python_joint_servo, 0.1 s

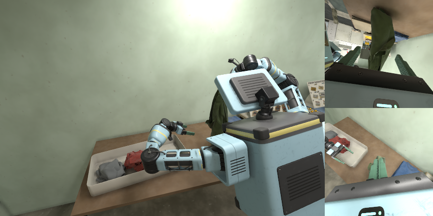R joints 146 29 -70 98 91 -87 -152, 472 -51 597, 66 36 -66, 65 -72 26, 2. L joints 96 71 -73 106 141 -59 -66, 463 222 292, 6 -89 -46, 100 6 0, 100. Torso joints 454. Base. Camera -428 635 906, 89 -23 -40, -29 -95 -9
right.servo_j([2.554, 0.499, -1.230, 1.712, 1.596, -1.510, -2.650])
right.gripper.move(0.002)
left.servo_j([1.674, 1.235, -1.268, 1.856, 2.457, -1.031, -1.149])
left.gripper.move(0.100)
torso.move(0.454)
base.move(0.000, 0.000, 0.000)

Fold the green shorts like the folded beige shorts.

right.servo_j([2.555, 0.500, -1.229, 1.713, 1.595, -1.509, -2.650])
right.gripper.move(0.000)
